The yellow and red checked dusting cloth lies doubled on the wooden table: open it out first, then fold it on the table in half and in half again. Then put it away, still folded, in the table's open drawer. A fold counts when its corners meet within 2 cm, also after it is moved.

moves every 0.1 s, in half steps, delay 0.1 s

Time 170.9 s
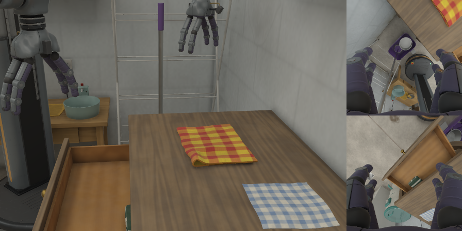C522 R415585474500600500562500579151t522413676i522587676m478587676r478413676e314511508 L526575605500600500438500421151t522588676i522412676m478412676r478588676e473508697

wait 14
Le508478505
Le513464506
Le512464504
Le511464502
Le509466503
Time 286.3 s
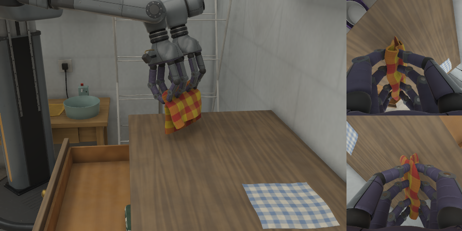C522 R503601525529594481422535552007t523507671i522532674m478532674r478508671e381518524 L519601549530593480578464449003t521489669i522467674m478466674r478489668e480506661

R539502479495464489500 L509500496496466491500e493482471
R540502477496464491500 L508502495497466492500
R541502478497464492500 L507504493498464494500
R541504483498464489500 L507504493499464491500
R542506485497464488500 L507506493498466489500
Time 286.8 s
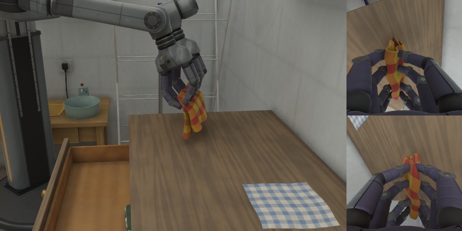C522 R515601520541591490413543523006t523507671i522532674m478532674r478507671e383522527 L522601548542590489588457478003t521489669i522467674m478466674r478489668e478503653

R541508486499464487500 L506506491500466488500
R539506487499466484500 L506506491500466486500
R539508487499468484500 L503508491500468486500
R536508489499470484500 L505510492500472486500
R520506494498482489500 L503506498499482491500
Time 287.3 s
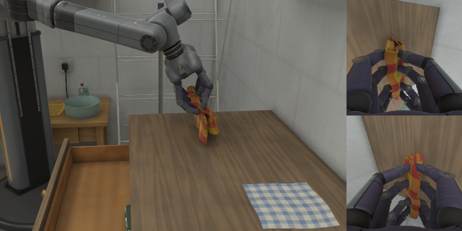C522 R526603517553585505415553495006t524507671i522532674m478532674r478507671e388528535 L524603546553585504585447506003t521489669i522467674m478466674r478489668e472505641

R508502497
L499498503
hold
hold
hold
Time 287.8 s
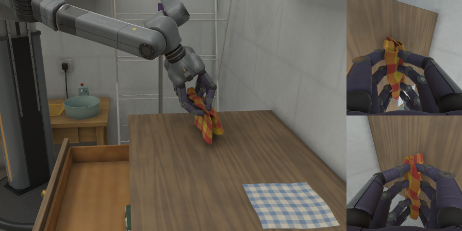C522 R528604517555583507417556491006t524507671i522532674m478532674r478507671e391530540 L524604546555583506583445510003t521489669i522467674m478466674r478489668e471506637

R475512495 L477512498
R452522493499500498500 L452522495501500497500
R431528490500500496500 L432528494501500494500
R423528488501498494500 L422528491501500494500
R419530488503498493500 L418528491501500494500
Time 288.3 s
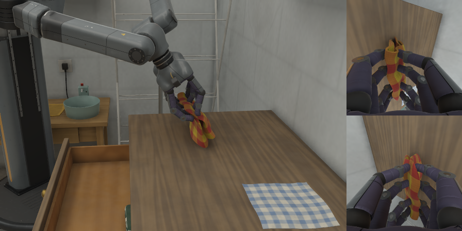C522 R517609516557582506418557491006t523507671i522532674m478532674r478507671e379534528 L514609544557582507581443510003t521489669i522467674m478466674r478489669e469507635

R420530490502498492500 L420528494502500492500
R421534492501498490500t498523484 L423534495501502490500
R422540491501498490500r500535472 L425540494502500489500
R425546491501500490500 L428546492503500491500
R430548491502500492500 L432548491502500492500
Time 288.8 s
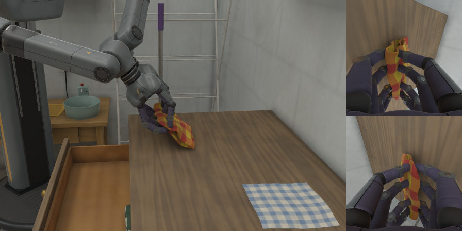C522 R497618513564577507424564492006t523507671i522532674m478531674r478507671e354540514 L493618542563577507576436509003t521489669i522467674m478467674r478489669e464510627

R438544492501498494500i500456481 L439544494
R446534494 L446534497501500497500
R455522496 L456522498
R465512497 L465514497
R479506497 L478506500
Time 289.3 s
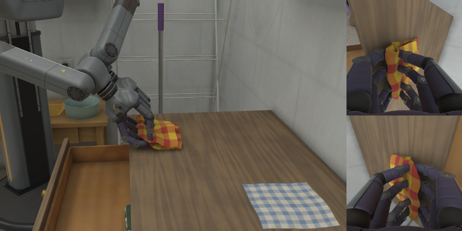C522 R482627511566575508426567492006t523507671i522532674m478531674r478507671e339545511 L479627540566575508574433509003t521489669i522467674m478467674r478489669e457517619

L494502502
L501500502
hold
R497500499t499522484i500457481r500534472 L498500501t502483487i500540484r500471476
R490500499499500506500t499508493i500467488m500468488r500518485 L491500501500500507500t502497496i500530490m500531489r500486489
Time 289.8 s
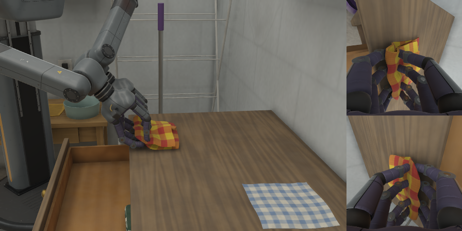C522 R481628511566575508426567492006t523507671i522532674m478531674r478507671e336545511 L477628540566575508574434509003t521489669i522467674m478467674r478489669e456517619

R484502498498500516500t499479503i500488498m500489498r500484501 L486502500498500516500t501526505i500511498m500512498r500521504
R484500498497500521500t499464505i500504502m500505502r500459505 L486500500496500519500t501543507i500496502m500497501r500545507
R484500498496500524500t499458505i500510502m500509502r500456505 L486500500497500521500t501539506i500491502m500493502r500548507
R483498499497500525500t500467501i500514502m500513502r500462502 L484498498496500524500t501529502i500487503m500488502r500540503
R481498500498498527500t500487500i500507501m500506501r500485500 L482498498497500528500t500511500i500494501m500494501r500515500
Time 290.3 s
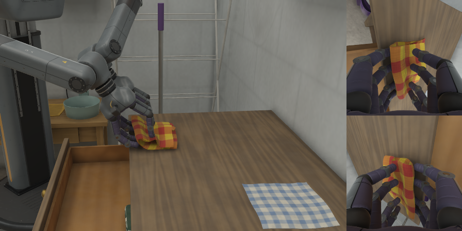C522 R477628511556583506418556491040t522473676i522532675m478533676r478474676e339541509 L473628540556583507582444510042t522528676i522467675m478467675r478525675e459517622

R483498499498498530500t500499500i500501500r500498500 L484498498496502531500t500503500m500499500r500502500
R487494499496500531500t500504501m500499500 L486494497496502531500r500496500e522500531
R493474500496500527500t500503500r500503500 L494474499496500527500t500499500
R501452502495500522500 L503452501497500521500
R504446502496502524500r500501500 L507444503498502523500
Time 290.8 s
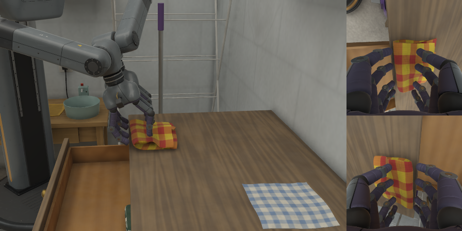C522 R472625510531595504406531489057t522462676i522538676m478538676r478461676e348535509 L469625539530595503595470511058t522538676i522462676m478462676r478539676e465517630

R508450502498502527500 L510448505498506527500
R517468504499504524500 L525466510499516524500
R523486506499508520500 L538484514500524519500
R524496508498510516500 L541494516503530515500
R523498506500510512500 L541494516503534512500
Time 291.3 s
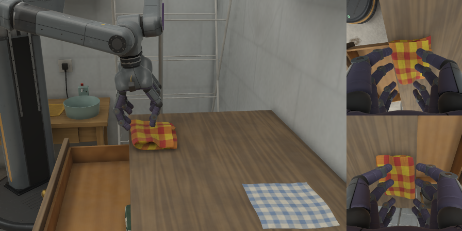C522 R475616511510599501401510494057t522462676i522538676m478538676r478462676e363528514 L474615541510599500599490497057t522538676i522462676m478462676r478539676e472515641

R522498505500512507500 L542496518503534508500
R522498505499512506500 L541498516502534506500
R523498506499510506500 L542498518499534506500
R523500506499510506500 L542498518499534506500
R523500506499512506500 L544500520500534504500
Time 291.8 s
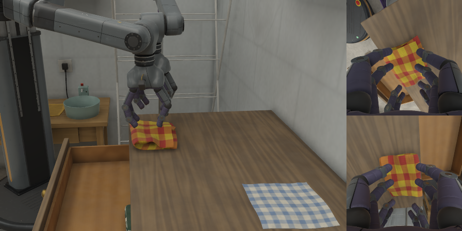C522 R481616512503600501400503504057t522462676i522538676m478538676r478462676e375527522 L486614546503600500593498465057t522538676i522462676m478462676r478539676e474517647

R523498506498512504500 L541500516501534502500
R520498506498510501500 L539498516501532502500
R518498505498508501500 L535498513499528503500
R511500502500506500500 L523500509498516501500
R504500502500502500500
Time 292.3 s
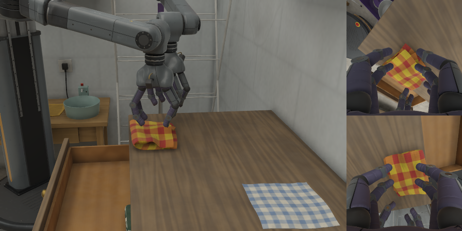C522 R487615514500600500401500514057t522462676i522538676m478538676r478462676e384527530 L496614550499600500579500439057t522538676i522462676m478462676r478539676e475518650

hold
hold
hold
hold
R500504500 L513500491498508497500
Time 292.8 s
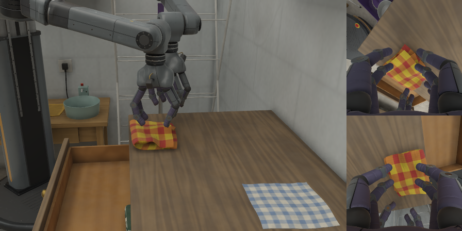C522 R487616514500600500401500514057t522462676i522538676m478538676r478462676e385527531 L497614550500600499579500439057t522538676i522462676m478462676r478539676e475518650

R497512499 L529500479493516493500
R496520498 L541504471489520490500
R495526496 L546510468491520489500
R496536498 L546518468492518491500
R497546499 L540524467492514491500
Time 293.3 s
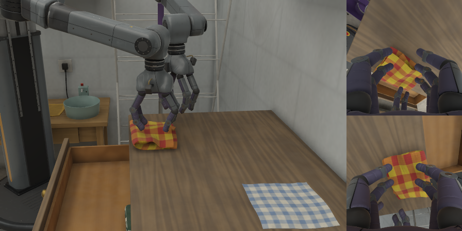C522 R486621513500600500401500514057t522462676i522538676m478538676r478462676e385528531 L506616543506600492568490427057t522538676i522462676m478462676r478539676e474519647

R497544499 L529530472496508493500
R498534501 L514534477
R500526500 L502530482
R499518498 L497522488
R500510500 L498512494
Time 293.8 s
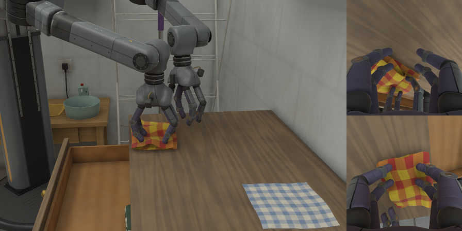C522 R486630513500600500401500514057t522462676i522538676m478538676r478462676e387532536 L511624537508599490564487424057t522538676i522462676m478462676r478539676e468525637

R500510500
hold
hold
Rt500499500
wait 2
L503502498
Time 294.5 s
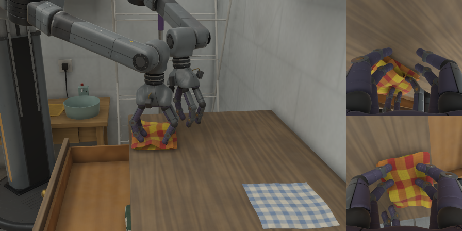C522 R486630513500600500401500514057t522462676i522538676m478538676r478462676e388533537 L511625536509599489564486424057t522538676i522462676m478462676r478539676e467526636

Rr500500501
Rt500499501
hold
Rm500500499
Ri500499500 L501508497
Rr500499500 L503520493
L503530493
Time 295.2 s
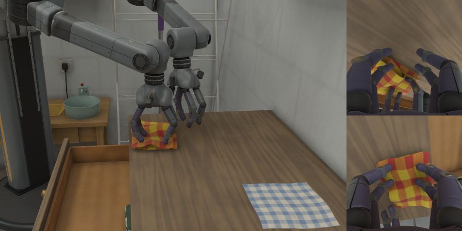C522 R486630513500600500401500514057t522462676i522538676m478538675r478462676e388533537 L512625536509599489564486424057t522538676i522462676m478462676r478539676e466527636

Rm500500501 L502530496
L500520504
Rt499499500 L498510516
L497506525
L495504529
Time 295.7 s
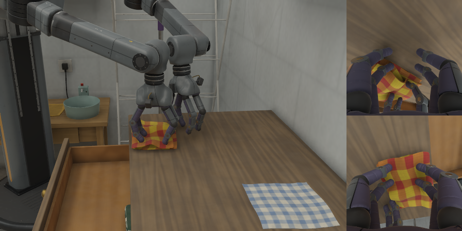C522 R486630513500600500401500514057t522462676i522538676m478538676r478462676e388533537 L511631537509599489564486424057t522538676i522462676m478464676r478539676e465530635

Rt500499500i500498501 L495502529m500496501
L495502529
L496502527m500495501
L495502525
Rt501499500 L498500518
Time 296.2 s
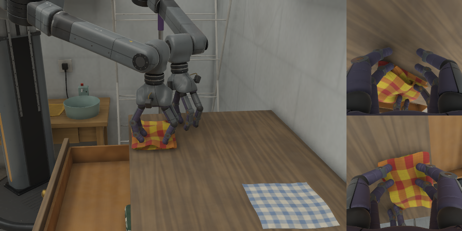C522 R486630513500600500401500514057t521462676i522538676m478538676r478462676e388533537 L510631545509599489564486424057t522538676i522462676m478463676r478539676e471528645

L499502510
Ri500499500m500499501
hold
hold
L504482500
